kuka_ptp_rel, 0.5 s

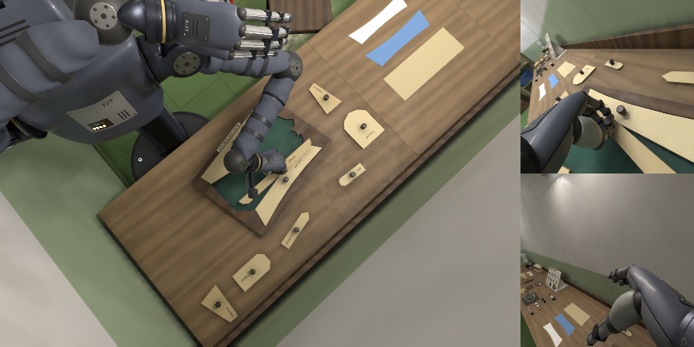R joints 148 -9 -78 85 -84 36 -77, 210 352 699, -25 73 -64, 79 54 30, 96, tips 15 -12 123, 21 106 124, 4 106 125, -13 107 122, -28 104 102. L joints 15 55 -52 123 11 -112 134, 368 353 54, 11 6 -99, -14 -99 -8, 0, tips 13 -42 122, 23 -66 127, 4 -48 122, -12 -51 122, -28 -52 110. Torso joints 790. Camera 524 212 1181, -15 8 -99, 43 91 1

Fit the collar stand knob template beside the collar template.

R: PTP_REL {A1 -0.02, A2 -0.06, A3 0.14, A4 -0.25, A5 0.21, A6 0.16, A7 -0.31}
L: PTP_REL {A1 16.62, A2 1.18, A3 -18.76, A4 -2.18, A5 11.11, A6 -2.83, A7 19.25}
L: SET_thumb({thumb_x -1.4, thumb_y 0.1, thumb_z 0.0})
SET_torso({t1 -1.2})
